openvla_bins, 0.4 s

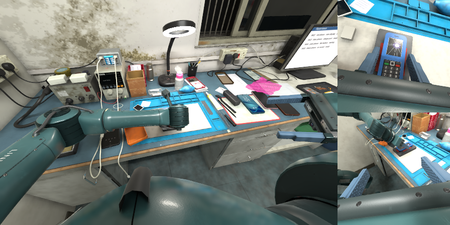R 300 10 329, -89 3 45, 28 -76 59, 110. L 3 8 566, -13 -1 99, 98 -14 13, 58. Camera 451, 0 -71 -70

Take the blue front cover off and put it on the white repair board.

128 128 128 128 128 128 255 128 127 127 128 128 128 91
